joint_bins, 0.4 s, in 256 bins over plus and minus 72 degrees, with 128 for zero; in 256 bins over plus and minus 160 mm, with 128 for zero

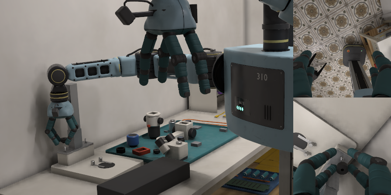R joints 89 81 -91 68 91 -87 15, 434 -602 114, 0 0 -100, 88 -48 0, 19, tips 19 -18 131, 19 18 131, -19 18 131, -19 -18 131. L joints 133 34 -103 65 -62 115 -57, 494 237 430, 0 0 -100, 0 -100 0, 112, tips 19 66 131, 19 -66 131, -19 -66 131, -19 66 131. Torso joints 622. Base. Camera 887 901 567, -45 -87 -20, -88 47 -5

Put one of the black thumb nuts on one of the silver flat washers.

126 128 127 129 129 131 128 43 128 128 128 128 128 128 128 127 127 128 128 128 128 128 128 128 128 128 128 255 128 128 128 128 128 128 128 128 128 128 128 128 128 128 128 128
